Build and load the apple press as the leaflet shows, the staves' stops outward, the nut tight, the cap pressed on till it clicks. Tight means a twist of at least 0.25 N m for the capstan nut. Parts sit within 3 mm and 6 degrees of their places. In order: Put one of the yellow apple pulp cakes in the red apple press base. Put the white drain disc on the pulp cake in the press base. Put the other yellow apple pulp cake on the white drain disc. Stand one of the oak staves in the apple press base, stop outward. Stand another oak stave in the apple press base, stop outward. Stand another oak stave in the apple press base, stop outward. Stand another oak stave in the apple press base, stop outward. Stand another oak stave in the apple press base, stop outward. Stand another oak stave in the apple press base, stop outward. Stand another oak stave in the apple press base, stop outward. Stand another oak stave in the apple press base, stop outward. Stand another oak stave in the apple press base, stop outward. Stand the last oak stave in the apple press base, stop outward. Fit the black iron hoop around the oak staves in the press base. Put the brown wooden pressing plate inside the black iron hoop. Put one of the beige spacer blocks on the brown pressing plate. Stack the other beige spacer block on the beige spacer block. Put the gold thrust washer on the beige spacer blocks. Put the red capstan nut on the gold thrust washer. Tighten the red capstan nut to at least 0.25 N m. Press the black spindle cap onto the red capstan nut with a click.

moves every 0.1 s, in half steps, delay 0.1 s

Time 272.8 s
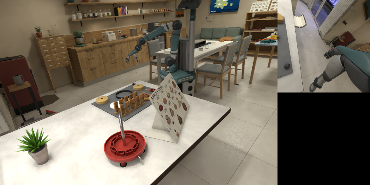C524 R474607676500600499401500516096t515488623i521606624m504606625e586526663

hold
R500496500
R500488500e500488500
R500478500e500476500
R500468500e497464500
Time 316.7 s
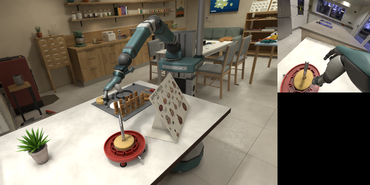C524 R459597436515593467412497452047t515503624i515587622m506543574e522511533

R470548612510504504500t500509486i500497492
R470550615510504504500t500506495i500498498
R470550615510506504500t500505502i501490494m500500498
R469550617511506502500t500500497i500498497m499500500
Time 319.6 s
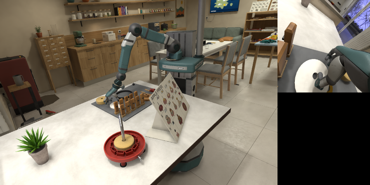C524 R431655543506600496403505476032t516514608i516580610m506543575e491522566

R499522499500500500500
R500520500t501504498i501495498
R500514500t501505498
R501510501t500502499
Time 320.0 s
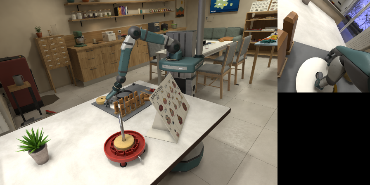C524 R431660542506600496403505476030t516516607i516577609m506543575e489526566

Rt499498501i500495500
R500508500t499498501i500495500
Ri500495500
Ri501495500
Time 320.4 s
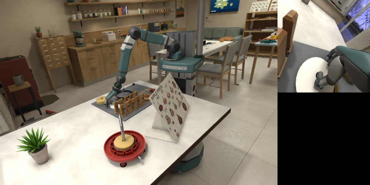C524 R430660542506600497403505476027t517515607i517571608m506543575e489526566

Rt499501500i500499499
Rt499504500i500497499m500500498
R503506500t499506500i500496498m500500497
R503498500t499506500i501494498
R500486500t499505499m500500497
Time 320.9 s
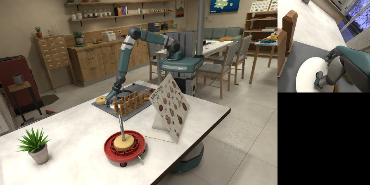C524 R431660542507600497403506476025t517517608i517571608m506544572e489526566

R499468501m501500497
R496452504499502501500t500503498i501496498m501500497
R485442514499506501500t500501499i501497499m500500497
R470438524499508499500t500502499m500500497
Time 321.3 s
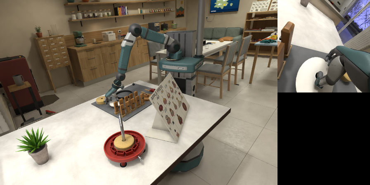C524 R429651544505600496403504478025t517517608i517571608m507544568e492519568

R456440538499512499500i500496499m500500497
R446444549499516499500t499503499i500495499m500500497
R436464561497520500500t499504498
R429486565497520500500i501494498m500501498
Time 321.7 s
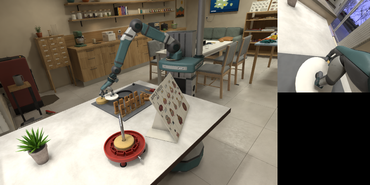C524 R420641551506600494401505487025t516517609i517571608m506544565e493514572

R429512565497520500500t500505498
R433526561497518500500m500501498
R446540551497514500500
R461546538499510501500
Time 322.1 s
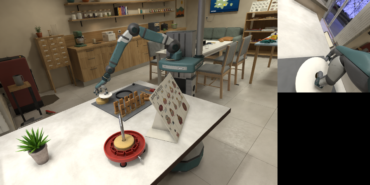C524 R406644564505599490400505501026t517517609i517571608m506545563e488521579

R479542521
R494534510500502500500
R500520503
hold
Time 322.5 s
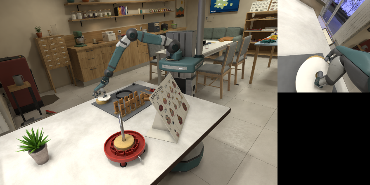C524 R402652568505599490400506504026t517517608i517571608m506545562e484530581

hold
Rt499502499i500497499
Rt500500501i500499500
Rt499498501i500502500
Rt499495502i499504500
Rt498494503i499508501m500499503
Rt497494503m500499507
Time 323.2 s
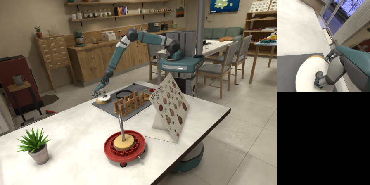C524 R402652568505599490400505504028t517516608i516573608m506545562e484530581

Rt497495503i500504501m500499509
R503506500t497496503
R503500500m500500505
R503488500t497498501
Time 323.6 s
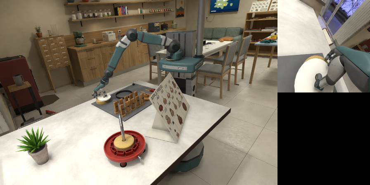C524 R401651568505599490400506504035t516511612i516580609m506543572e484530582

R503472500t498499500i500499499
R501452499t500502498m500500501
R501450499t502505496
R501458499t502504496
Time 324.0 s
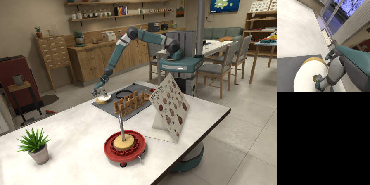C524 R402646568505599490400505504036t513510612i516579609m506543574e485526582

R500474500
R500488500
hold
hold
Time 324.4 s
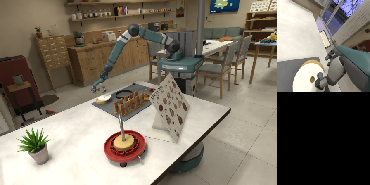C524 R402640568505599490400505504032t515514608i516579608m506543574e488521582

hold
Rt500500501i500501502m500500501
Rt501496508i500507510m499501512
Rt503488514i502517516m498510532
Rt501479513i504523512m499538546
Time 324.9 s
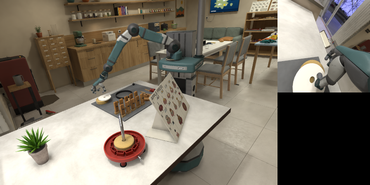C524 R402640568505599490400505504037t516512613i516584616m506543581e488521582

Rt496479507i507517505m501559537
Rt499487502i506507501m502545519
Rt499495500i504502500m502526502
Rt501498499m501512499
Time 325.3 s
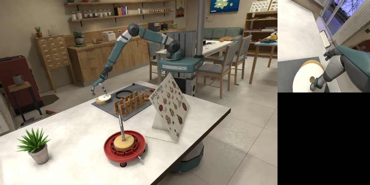C524 R402640568505599490400505504096t515489624i523605624m506597626e488521582

hold
hold
R504494501493512499500t500514501i500487501m500487500
R510488504483528495500t499518501i500485501m500487500
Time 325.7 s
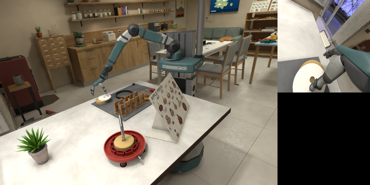C524 R402640568505599489400505505096t516489623i524605625m507606625e488521582

R517478507471546493500t500516501i500487500m500487500
R525474511463560491500t500514500i500490499m500488500
R529474512455574490500t500514500i500488500m500488500
R533476514453582490500t500513500i500487500m500488500
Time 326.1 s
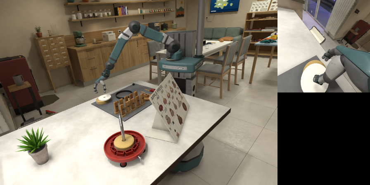C524 R407634569500592461412518544058t515512624i523584625m507585625e491515584

R536484513450584490500t500511500i500488500m500488500
R538492512451586489500t500509500i500488500m500488500
R537498509451586489500t500508500i500493500m500489500
R539502508451586489500t500501500i500499500m500499500
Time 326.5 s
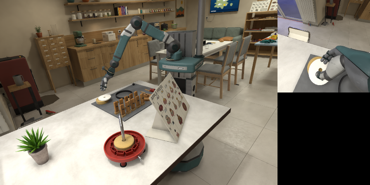C524 R413631570477577440447542574034t515523624i524571625m507572625e494510585

R540504506454586489500t500501500i500497500m500496500
R539504505454584489500i500498500m500499500
R540510503457584488500t500505499i500496499m500496499
R538516502457584488500t500501500i500499500m500499500
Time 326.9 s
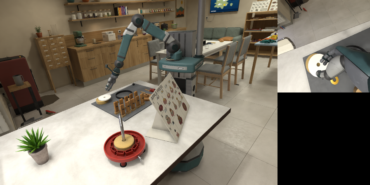C524 R420632571444559441499570571028t515525624i523568625m507568625e497506584

R537524501458586487500t500505499i500498499m500498499
R534534498460582488500t500500501i500501500m499500500
R525548498467570489500t500504499i500499500m500498500
R514558496475552492500t500499500i500501500m500500501
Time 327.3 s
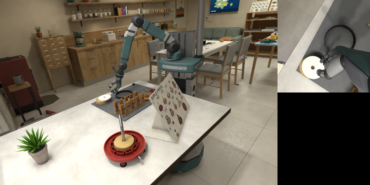C524 R427639572419550470542586531024t515528624i523567625m506567625e496508581

R501558496487530494500i500500501
R496550496494512498500t500497501
R496528499
hold
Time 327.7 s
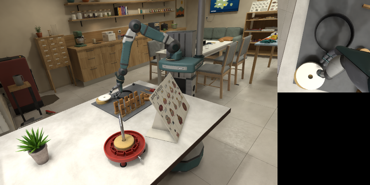C524 R427649572416550479547586519025t515527624i524567626m506566625e491516579

hold
R490508496
R478514494500498500500m500501500
R473510492
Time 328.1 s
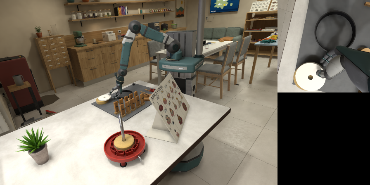C524 R425650571417551478547586519025t515526625i523567626m506567625e490518579

R473502492500498500500
R483500495
hold
hold
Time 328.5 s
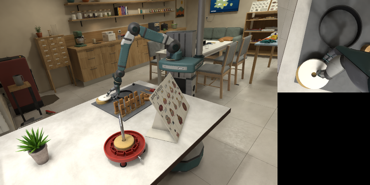C524 R421651570417551478547586520026t515526625i523567626m506567625e489520578

Rt500506500i500494500m500495500
hold
Rt500506500i500494500m500495500
Rt500505500i500494500m500495500
Rt500500499i500494500m500495500
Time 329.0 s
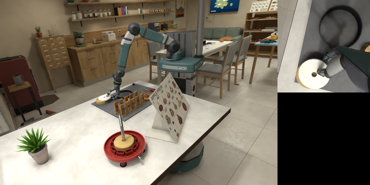C524 R421651570417551478547586520015t515531625i524561626m506562625e489520578

Ri500493500m500495500
Ri500493500m500495500
Ri500498499m500495500
Rt500501500m500495500
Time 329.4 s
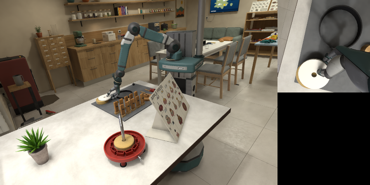C524 R421651570417551478547586520011t515529624i524555627m506556626e489520578

Rt501507499i499493498m500498499
Rt502519494i497488496m499493495
Rt503530488i496482493m499488492
Rt504533486i495481492m499488493
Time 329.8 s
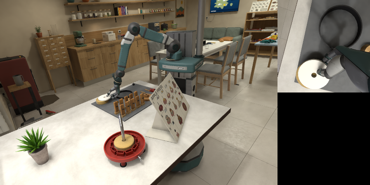C524 R421651570417550478547586520007t515530624i524553626m506552624e489520578

Rt504533486
hold
hold
hold
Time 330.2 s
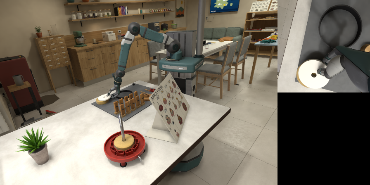C524 R421650570416550478546587520005t515531624i523551626m508550623e489519578

hold
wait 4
R499490501500500503500
R499476501498500511500
R501462501497500524500
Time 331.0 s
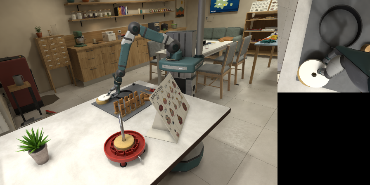C524 R421649570415547477544588519003t515532624i523550626m508550623e489519578

R504454501495498533500t504533485i497485493
R511446488494496537500
R515444471494494534500
R524450449496490523500
